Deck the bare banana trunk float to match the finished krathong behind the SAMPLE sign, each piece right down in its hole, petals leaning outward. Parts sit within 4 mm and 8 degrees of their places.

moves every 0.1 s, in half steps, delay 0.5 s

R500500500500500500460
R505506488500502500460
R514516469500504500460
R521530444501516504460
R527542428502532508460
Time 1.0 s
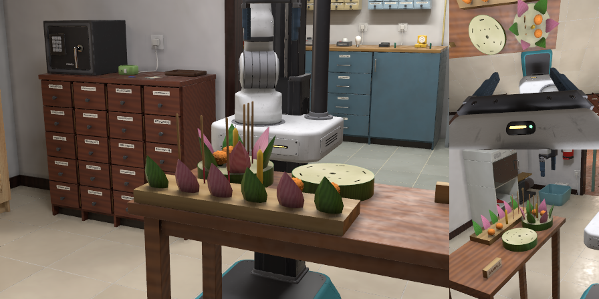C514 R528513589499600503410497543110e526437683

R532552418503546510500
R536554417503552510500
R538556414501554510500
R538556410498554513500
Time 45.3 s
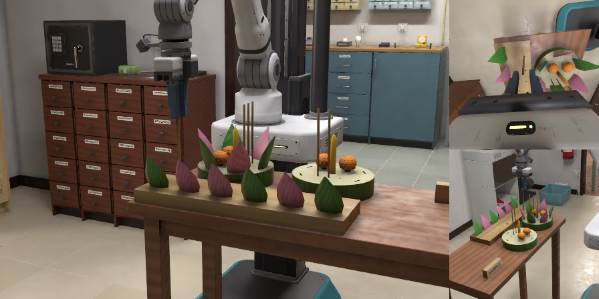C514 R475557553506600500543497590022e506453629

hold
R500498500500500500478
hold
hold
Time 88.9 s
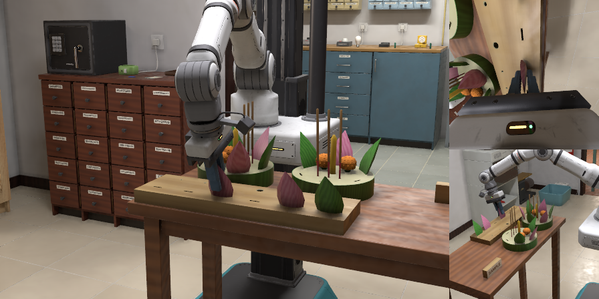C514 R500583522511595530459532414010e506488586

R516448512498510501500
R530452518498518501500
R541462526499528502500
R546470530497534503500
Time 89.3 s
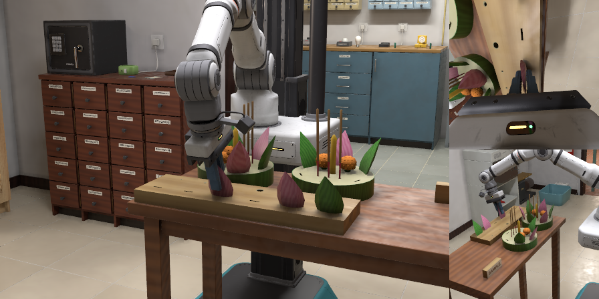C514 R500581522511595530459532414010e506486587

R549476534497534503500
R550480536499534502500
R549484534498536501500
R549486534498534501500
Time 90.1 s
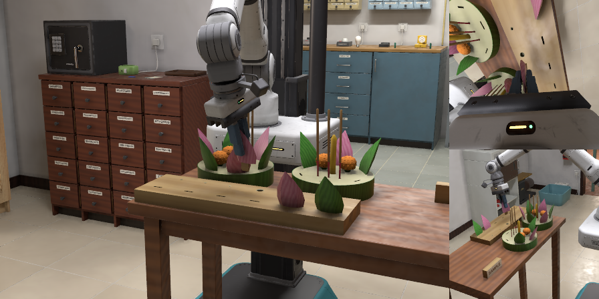C514 R515566531517596521430527434010e513466603

R550502536501536498500
R552506535501534498500
R549510534501532496500
R544522531501528496500
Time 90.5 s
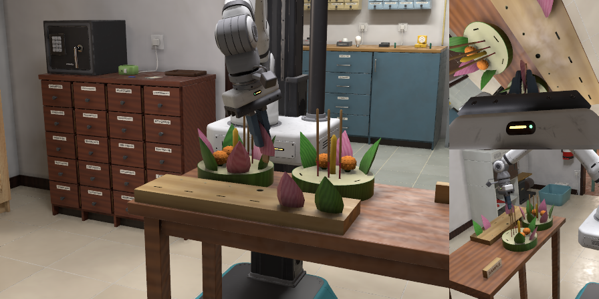C514 R526564538522596515415526454010e518458611

R536536525501520498500
R521538515501510498500
R506532507500504500500
R499518502
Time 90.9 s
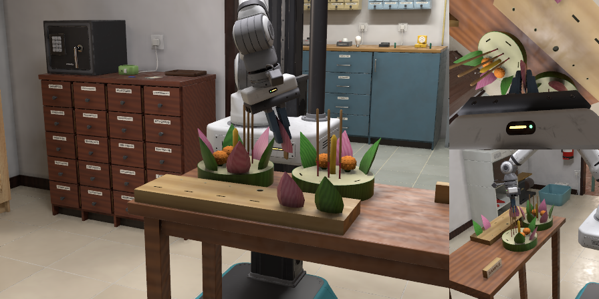C514 R537565545526596509407528478010e521453619

hold
hold
hold
R500502500
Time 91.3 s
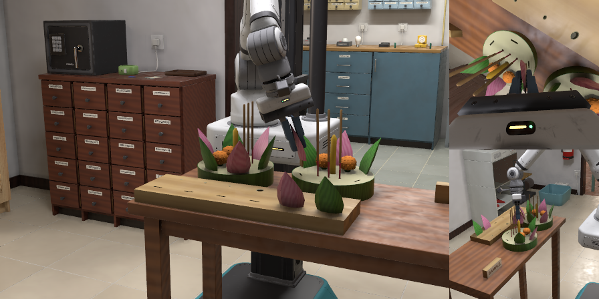C514 R543572550529595506405530490010e523453618

R498506501
R498508501
R500508500
R500508500
R500510500
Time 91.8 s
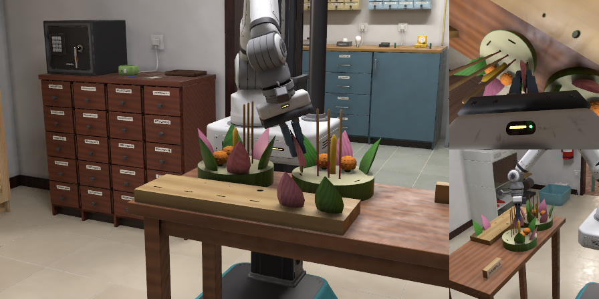C514 R543574550529596505405529490010e523454617

R500510500
R500510500
R500510500
R500510500
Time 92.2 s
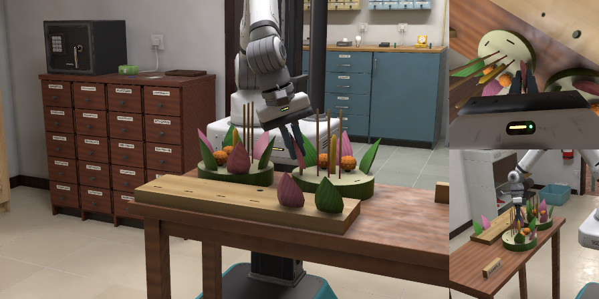C514 R543576550529596506405529490010e523454616

R500512500
R500512500
R500508500
R500500500
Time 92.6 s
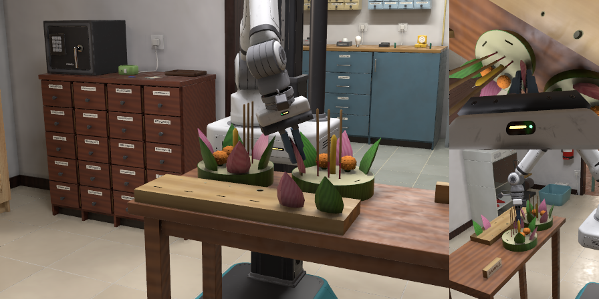C514 R543578550529596506405529490010e523455615

hold
hold
hold
hold
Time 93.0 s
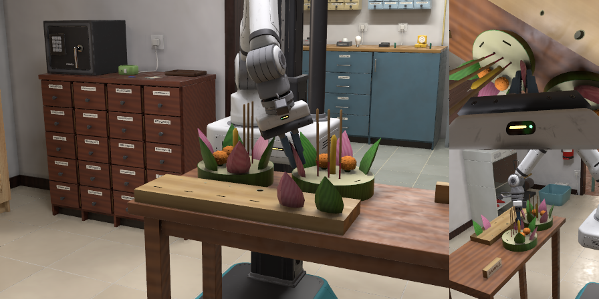C514 R543580550529596506405529490010e523456614

R500500500500500500508
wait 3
R500496500
R494480500
R487460499
R481444499
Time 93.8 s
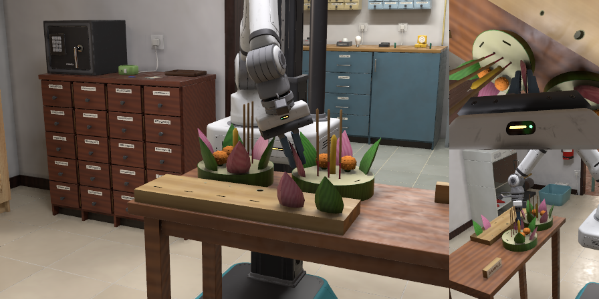C514 R543580550529596506405529490018e523456614

R478436496
R473428493500496500500
R469426488500490500510
R471436471498480499500
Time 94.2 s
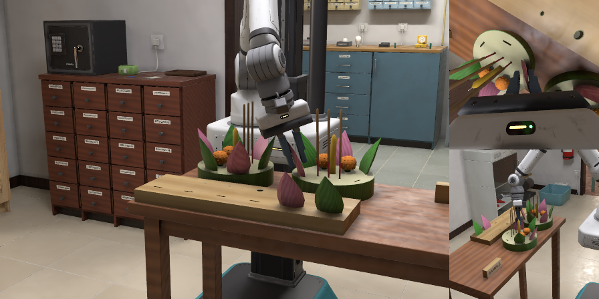C514 R542577550529596506405529490018e522454616

R475452455495470497500
R478468444495464497500
R482478439495464497500
R484486432497464497500
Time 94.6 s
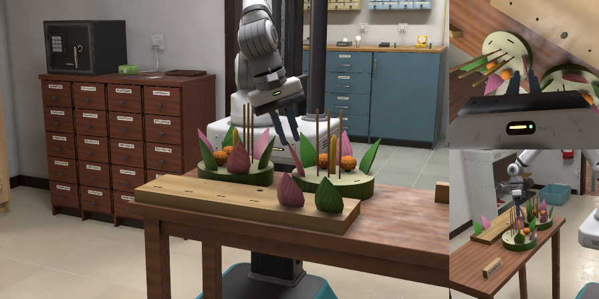C514 R537562549529596506405529488018e520450623

R483492428497466497500
R486500429494466495500
R490506430494466493500
R492510429494464493500
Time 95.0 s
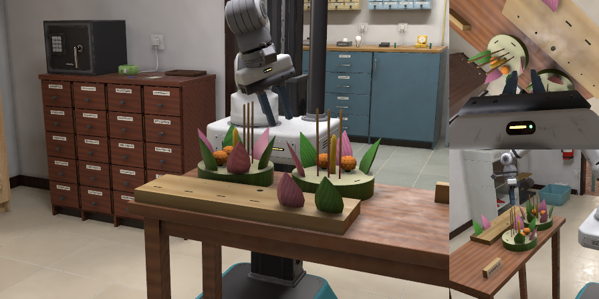C514 R532553539529595509411530466028e518454616

R492514429494464495500
R496518435494466493500
R498522436494468493500
R501534439494468493500
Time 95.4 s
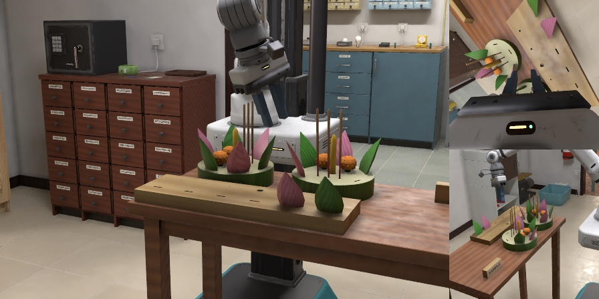C514 R529551524529595514424531443028e516466602

R505544446496472493500
R508546469496482495500
R507540490
R506522500
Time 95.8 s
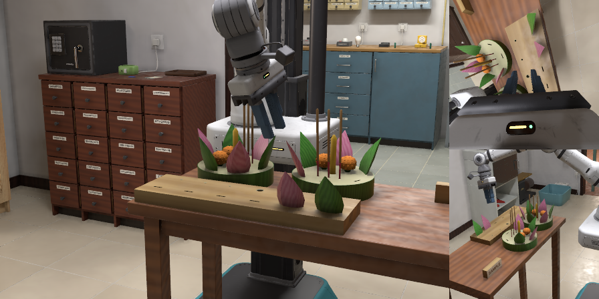C514 R528554510529594518443532424028e515483588

R504508501
R502500499500500500500
R500498500
hold
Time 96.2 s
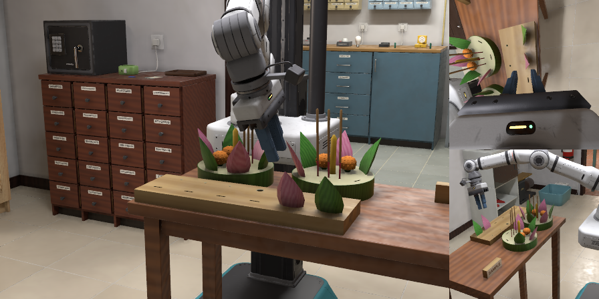C514 R528563501529593521459532415028e515498580

R501502502
R506520507
R513542511
R519558515500502500500
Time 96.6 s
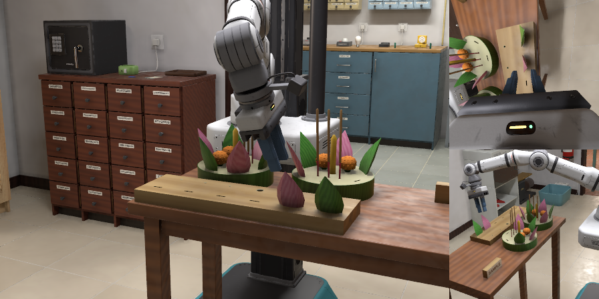C514 R529565501529593520459532415028e515498580

R519560515
R517552514
R513544511
R508526506
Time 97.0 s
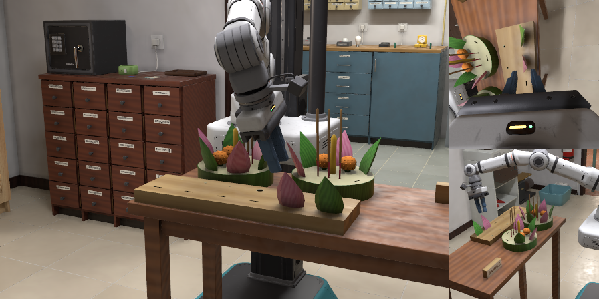C514 R530568502529593520459532415028e516497580

hold
hold
R500498500500500500480
hold
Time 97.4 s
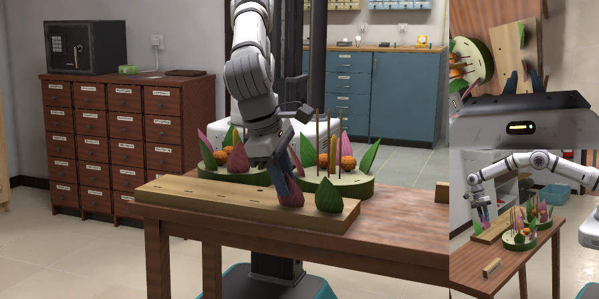C514 R534580505529593520458532415028e518497580

R500500500
hold
hold
hold
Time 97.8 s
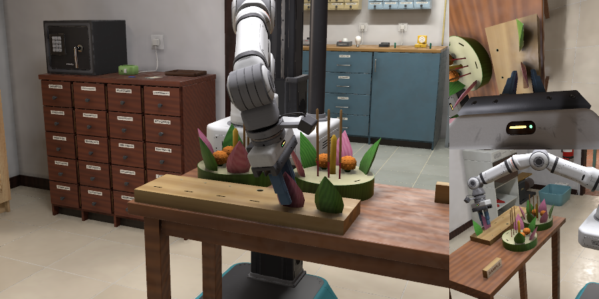C514 R535583505529593520458532415028e518497580

R500498500
R500486500
R501468502
R506454507498496501500
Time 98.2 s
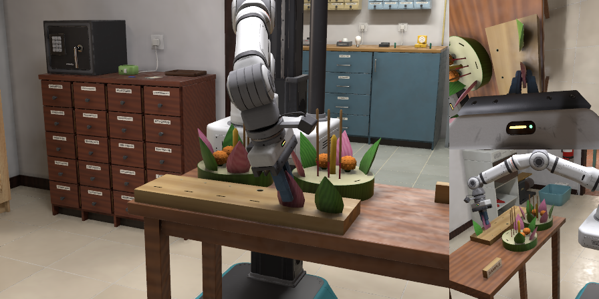C514 R535583505530593520458532415010e518497580

R512448513499490502500
R525454522497478503500
R537464529497470503500
R543472533497466503500
R544476535497464503500
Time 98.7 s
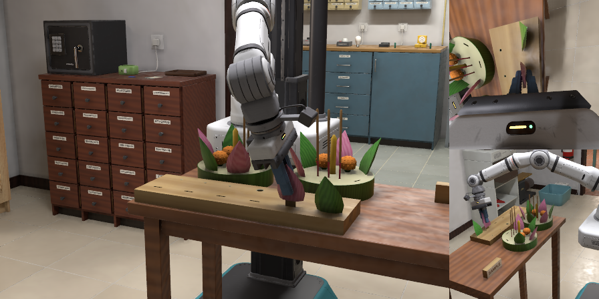C514 R535577505529594520459531414010e518494582

R544480537496464501500
R546482537498464501500
R547484539499464502500
R547488539499464502500
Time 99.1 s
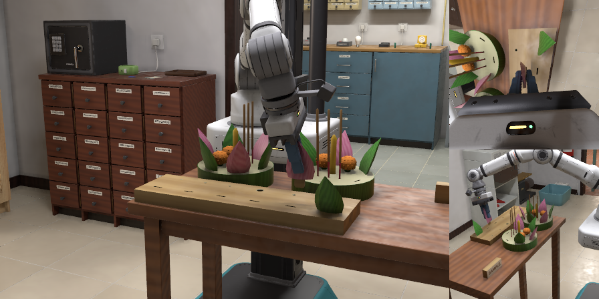C514 R542569511523595523476528407010e524486586

R547490541500464500500
R549494540502464499500
R547498541502464501500
R547498539502464501500
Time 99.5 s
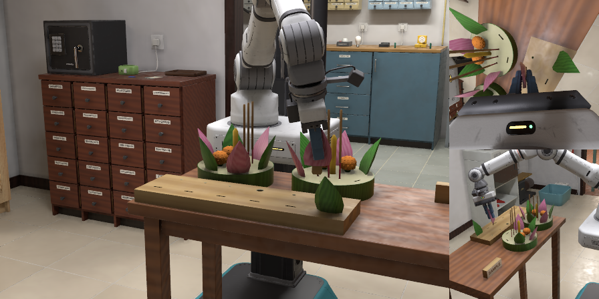C514 R552565520515595526502526403010e531480590

R545502539504464499500
R542508538506464498500
R542520536504470499500
R538532531504476499500
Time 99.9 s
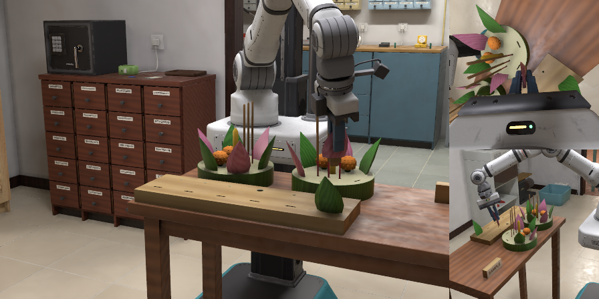C514 R562564529507595529528526408010e538476595

R523538521502486499500
R508536506
R500520500
hold
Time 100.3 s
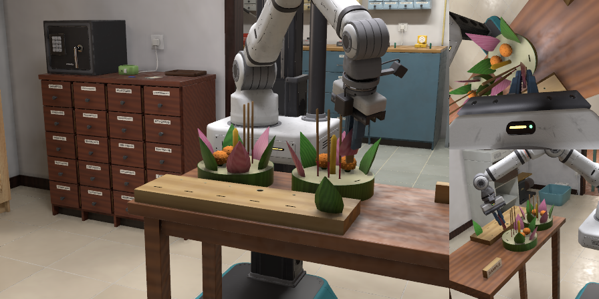C514 R571566537499595533551529419010e545475597

R500500500
hold
hold
R500502500
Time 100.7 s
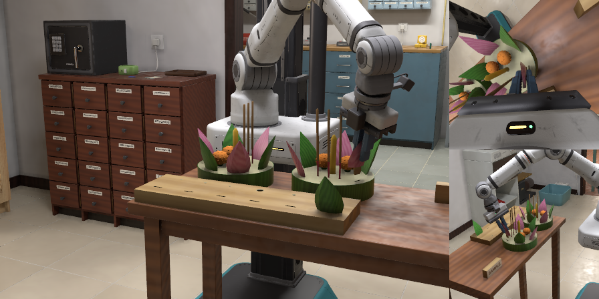C514 R574573540497594533556529422010e548477596

R501506498
R501508498
R500508500
R500506500
R500508500
R500510500
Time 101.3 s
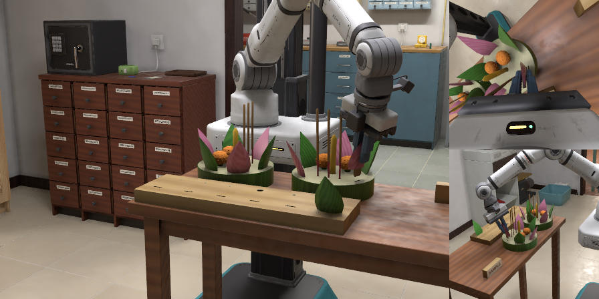C514 R574573540497594533555529422010e548477596

R500508500
R500508500
R500510500
R500512500
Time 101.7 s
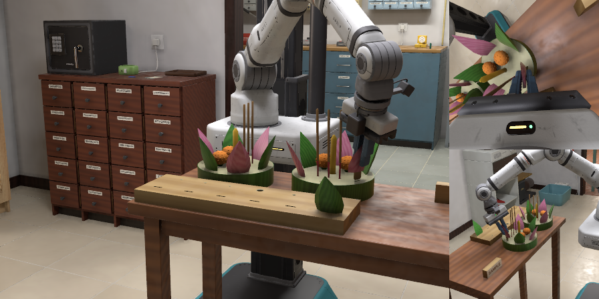C514 R574575539497594533555529422010e548478595

R500510500
R500510500
R500510500
R500508500
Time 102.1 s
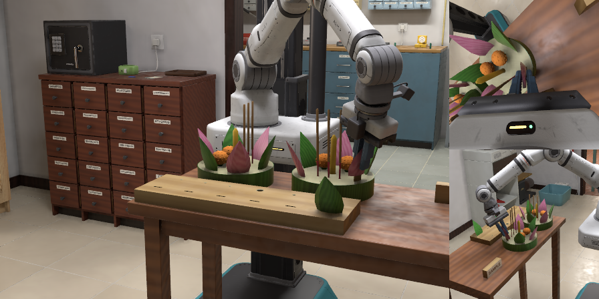C514 R574577539497594533555529422010e548479595

hold
hold
R501502502500500500508
hold
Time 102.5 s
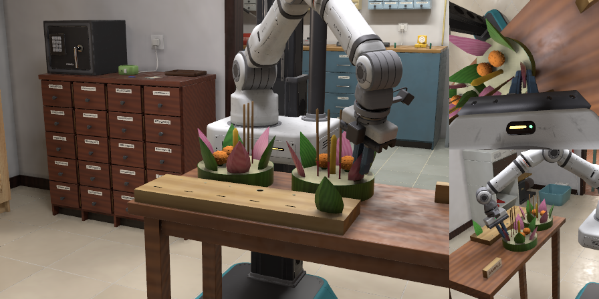C514 R574579539497594533555529422010e549480594

hold
hold
hold
hold
R501490496
